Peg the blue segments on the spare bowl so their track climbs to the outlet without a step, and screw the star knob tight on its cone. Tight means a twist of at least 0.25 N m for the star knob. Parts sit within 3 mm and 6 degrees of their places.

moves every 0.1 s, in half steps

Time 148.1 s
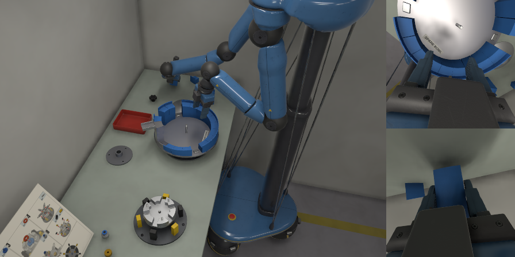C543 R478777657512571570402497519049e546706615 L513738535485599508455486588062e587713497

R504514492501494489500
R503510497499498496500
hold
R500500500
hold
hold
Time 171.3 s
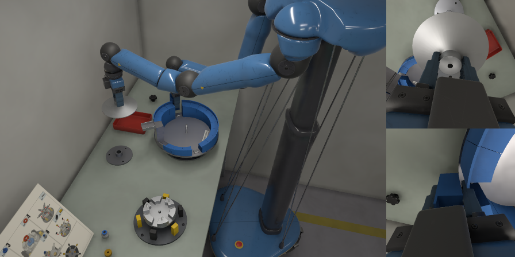C543 R484760576500600501535500406039e562716572 L429716522500600501457499590040e502670493

hold
hold
R500498502
R500498504 L502496500
R500500504
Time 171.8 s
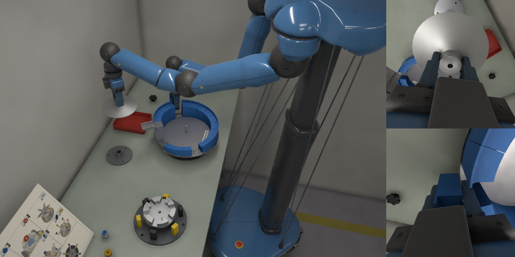C543 R484761577501600500535500406039e562716572 L428716522500600501457499590040e502670493

R502500500
R507498488
R513500471
R516500465
R516500465
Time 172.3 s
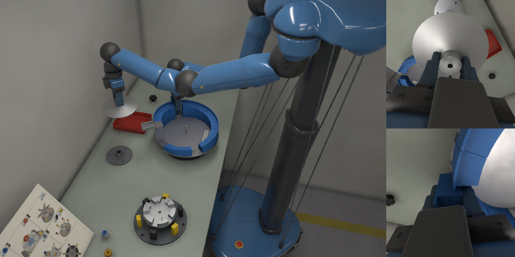C543 R486761571500600501535501406039e564716572 L428716522500600500457500590040e502670493

R512500471
R509502479
R505506488
R504508494
R502510498
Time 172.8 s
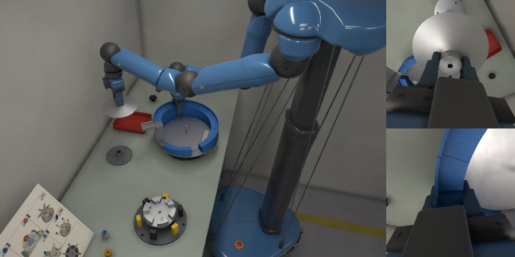C543 R487763567501600501535500406039e566717571 L428716522500600500457499590040e502670493

R502512498
R502512500
R502512502
R500506502
hold
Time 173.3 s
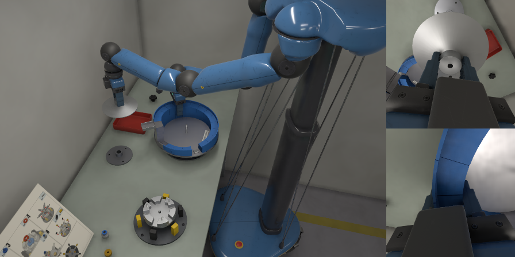C543 R488765567500600500535500406039e567716571 L429715522500600501457499590040e502670493

hold
R500502500500500500517
R500500500
hold
hold
R502498500
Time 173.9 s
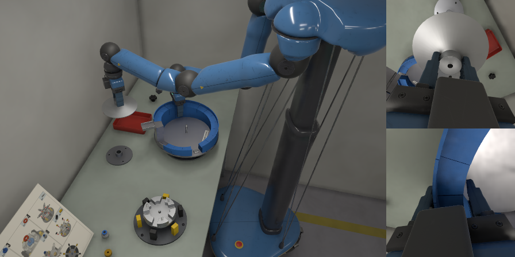C543 R487765567500600500535500406056e567717571 L428716522500600500457500590040e502670493

R502492500
R502474500
R502452500500500502500
R500424502500500508500
R498406508501500514500
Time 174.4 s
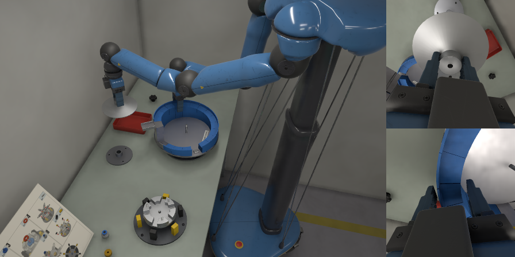C543 R487754567497600500535501406056e566717571 L428716522500600500457499590040e502670493

R504424532501494514500
R511458563503486512500
R519492591506472506500
R524514609508460500500
R526530611510448493500
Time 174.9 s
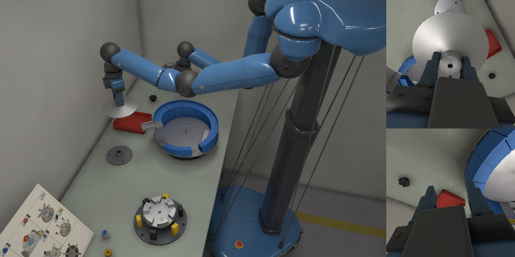C543 R490745586489599502553507415056e570717572 L429716522500600501457499590040e502670493

R524536609507440490500
R523536603505436488500
R525534599503432488500
R525534597501430488500
R523532597500430492500
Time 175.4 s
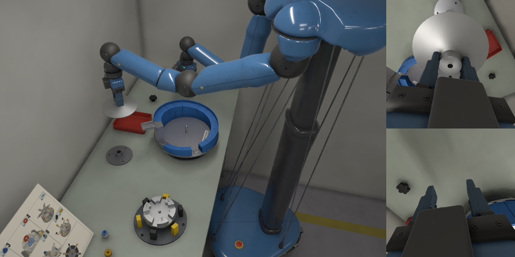C543 R497755614498600501592502462056e565716575 L428716522500600501457499590040e502670493

R521532597500430496500
R521534599502430498500
R521534601502430500500
R521534601502432500500
R523536603502436500500
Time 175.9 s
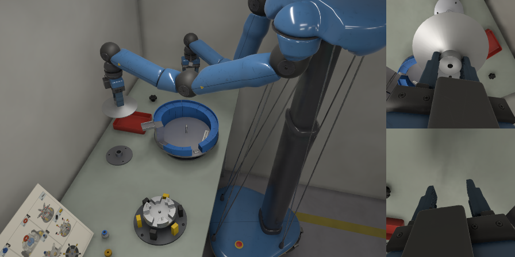C543 R502764641500600500596500526056e559715585 L429716522500600501457499590040e502670493

R524538607502440500500
R522536605502450500500
R521532595502460500500
R516522571502474500500
R510514546502486500500
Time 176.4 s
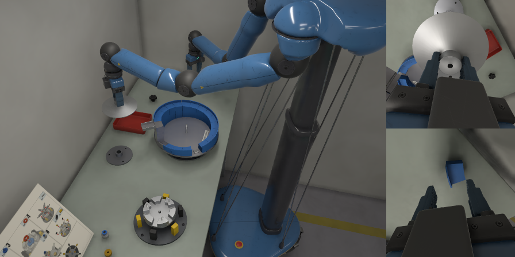C543 R507773667500600500577500564056e552710600 L428716522500600500457500590040e502670493

R505506522
hold
R502498498500500500500
hold
R502504500
